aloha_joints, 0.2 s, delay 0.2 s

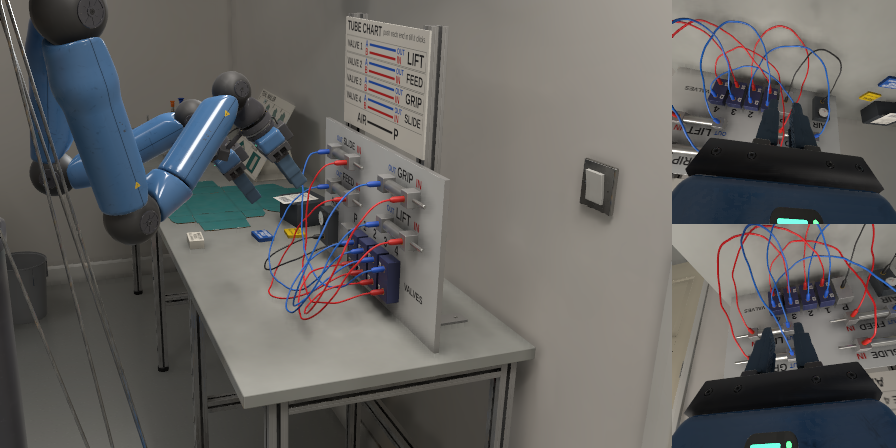R joints -33 9 125 -19 -102 24, 501 -24 322, 58 1 -81, 0 100 0, 28. L joints -14 -13 131 -8 -84 12, 455 155 241, 58 -1 -82, 0 100 -1, 18. Torso joints 820. Base. Camera 29 -1515 734, 34 89 -31, 94 -35 2
[-0.237, -0.219, 2.294, -0.131, -1.474, 0.212, 0.20, -0.578, 0.155, 2.175, -0.325, -1.779, 0.418, 0.30, 0.820, 0.000, 0.000, 0.000]

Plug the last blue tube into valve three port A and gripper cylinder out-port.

[-0.235, -0.207, 2.313, -0.130, -1.506, 0.206, 0.43, -0.665, 0.000, 2.239, -0.365, -1.721, 0.511, 0.43, 0.821, 0.000, 0.000, 0.000]
